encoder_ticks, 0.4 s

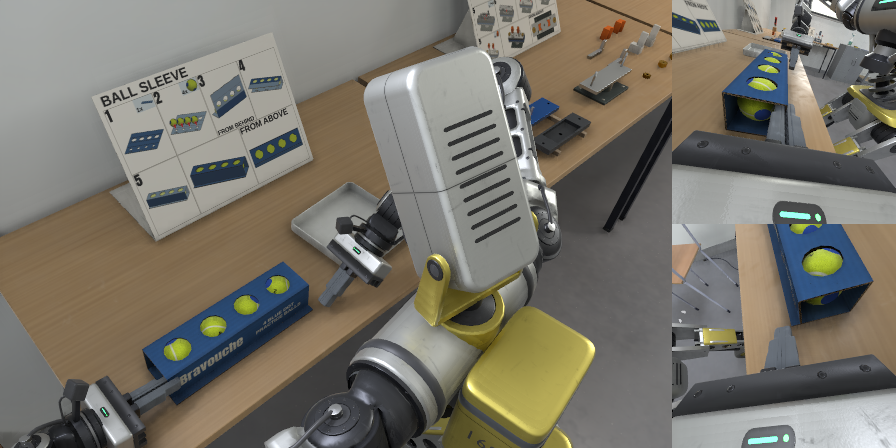R joints 123 49 -146 141 -124 7 27, 299 -56 27, 13 73 -67, 99 -17 0, 0. L joints 68 75 -96 89 -8 80 -116, 365 248 45, -13 -98 -12, -99 13 -1, 2. Torso joints 284. Base. Camera -110 495 899, 42 -57 -70, -77 -64 6
3449,2604,381,3648,638,2131,2352,0,2826,2898,960,3060,1957,2953,727,2,284,0,0,2048

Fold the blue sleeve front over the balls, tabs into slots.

3449,2604,381,3648,638,2131,2352,4,2830,2903,961,3068,1950,2943,743,0,284,0,0,2048
